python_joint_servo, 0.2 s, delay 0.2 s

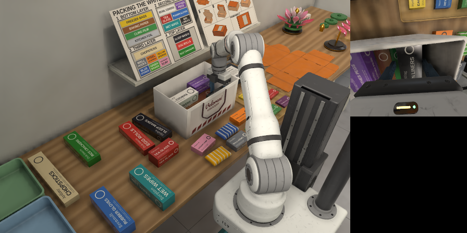R joints 127 50 75 -4 61 56, -338 -497 97, 1 11 -99, 3 99 11, 71. Torso joints 480. Base. Camera 657 221 986, -53 -54 -65, -72 70 0
arm.servo_j([2.224, 0.873, 1.304, -0.069, 1.058, 0.981])
arm.gripper.move(0.071)
torso.move(0.480)
base.move(0.000, 0.000, 0.000)

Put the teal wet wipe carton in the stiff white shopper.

arm.servo_j([2.221, 0.839, 1.284, -0.068, 1.112, 0.981])
